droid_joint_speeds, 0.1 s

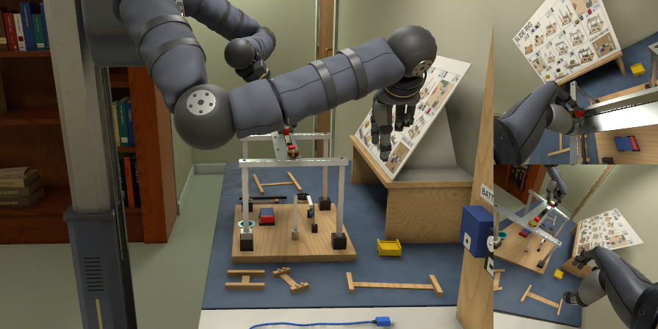R joints 27 40 -11 89 85 -90 -64, 509 -271 1123, 3 14 -99, 17 97 14, 56, tips 15 11 125, 24 82 126, 7 82 125, -10 40 66, -21 39 59. L joints 57 29 -100 132 15 -109 113, 367 79 1076, 5 0 -100, -96 -26 -5, 5, tips 16 -32 125, 16 -59 126, 6 -44 69, -10 -41 62, -21 -40 56. Torso joints 938. Base. Camera 251 -1112 1362, 1 95 -30, 100 -2 -2

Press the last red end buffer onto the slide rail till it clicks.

[0.00, 0.00, 0.00, -0.01, 0.00, 0.00, 0.00, 0.41, 0.000, 0.000, 0.000, 0.000, 0.000, 0.000, 0.000, 0.000, 0.000, 0.000, 0.000, 0.000, 0.000, 0.000, 0.000, 0.00, -0.01, 0.01, 0.00, 0.01, -0.01, -0.01, 1.00, 0.000, 0.000, 0.000, 0.000, 0.000, 0.000, 0.000, 0.000, 0.015, 0.000, 0.000, 0.000, 0.000, 0.000, 0.000, 0.001, 0.000, 0.000, 0.00]
